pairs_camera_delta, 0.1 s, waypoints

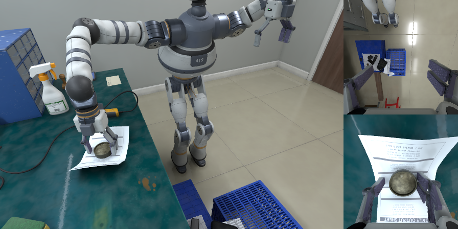R -240 118 642, 4 82 58, 100 -3 -3, 77. L 381 -273 724, 4 81 59, 94 -24 26, 120. Camera 480, -4 -81 -59

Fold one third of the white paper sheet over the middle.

R: position x=+0 y=+1 z=+1 rotation rx=-0.1 ry=+0.0 rz=+0.1 grip=-7 | L: position x=+0 y=+1 z=+0 rotation rx=+0.0 ry=-0.1 rz=+0.0
